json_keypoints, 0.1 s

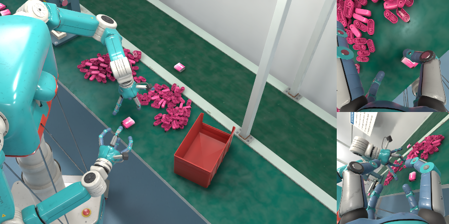R 378 -61 166, 30 95 0, -16 5 -99, 65, tips 0 -39 123, 39 0 123, 0 39 123, -39 0 123. L 413 164 89, 19 5 -98, 58 -81 7, 55, tips 0 35 123, 96 0 108, 0 -34 123, -94 0 111. Camera 539 -938 1376, 1 64 -77, 100 2 3
{"right": {"points": [342.6, -175.1, 165.2, 385.3, -62.9, 207.5, 371.4, -58.2, 123.6], "thumb": [0.0, -39.4, 122.8], "index": [39.3, 0.0, 123.3], "middle": [0.0, 39.2, 123.3], "ring": [-39.2, 0.0, 123.3]}, "left": {"points": [389.8, 157.6, 206.5, 434.9, 132.8, 91.7, 391.3, 194.2, 86.2], "thumb": [0.0, 34.7, 123.0], "index": [96.2, 0.0, 108.5], "middle": [0.0, -34.2, 122.7], "ring": [-93.8, 0.0, 110.7]}}

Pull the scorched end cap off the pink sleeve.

{"right": {"points": [342.7, -175.1, 165.3, 385.4, -62.9, 208.2, 371.3, -58.2, 123.3], "thumb": [0.0, -39.6, 122.8], "index": [40.2, 0.0, 123.2], "middle": [0.0, 40.2, 123.2], "ring": [-40.2, 0.0, 123.2]}, "left": {"points": [389.4, 137.8, 197.4, 423.1, 112.2, 79.0, 374.1, 169.5, 76.7], "thumb": [0.0, 35.0, 122.9], "index": [96.2, 0.0, 109.1], "middle": [0.0, -34.3, 122.7], "ring": [-96.0, 0.0, 108.3]}}
